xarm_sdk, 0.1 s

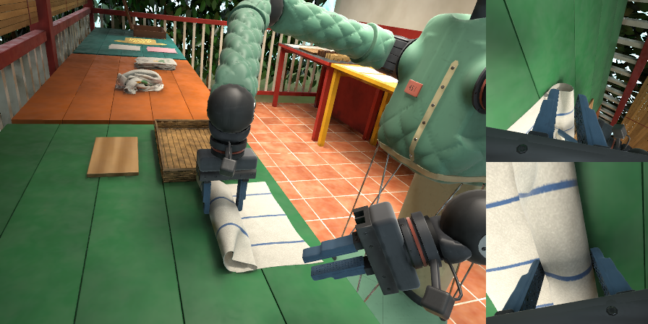R 808 204 841, -1 0 -100, 100 -4 -1, 59. L 743 454 904, 72 -43 -54, 47 -28 84, 22. Camera 986 750 1226, -32 -84 -44, -95 31 11
right.set_servo_cartesian([808.4, 203.6, 841.1, -179.4, -0.1, 87.8])
right.set_gripper_position(455)
left.set_servo_cartesian([743.5, 453.7, 903.9, 122.9, 0.2, 59.2])
left.set_gripper_position(170)

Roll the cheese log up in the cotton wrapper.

right.set_servo_cartesian([803.6, 203.0, 839.3, -189.2, -0.4, 87.9])
right.set_gripper_position(429)
left.set_servo_cartesian([743.5, 453.4, 904.1, 122.9, 0.2, 59.3])
